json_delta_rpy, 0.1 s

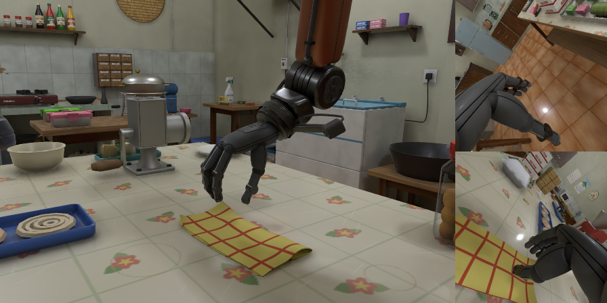R 141 -572 60, 23 -2 -97, 95 -19 23, 33, tips 13 17 105, 18 62 106, 3 62 105, -10 63 102. L 614 -6 243, 0 0 -100, -100 0 0, 81, tips 13 10 103, 18 -89 104, 3 -89 105, -11 -90 102. Camera 436 -160 232, -56 -80 -21, -82 57 1

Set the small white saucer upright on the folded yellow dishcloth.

{"right": {"position": {"x": -2.5, "y": -1.6, "z": 2.6}, "rotation": {"roll": 1.5, "pitch": 2.7, "yaw": -6.2}}}
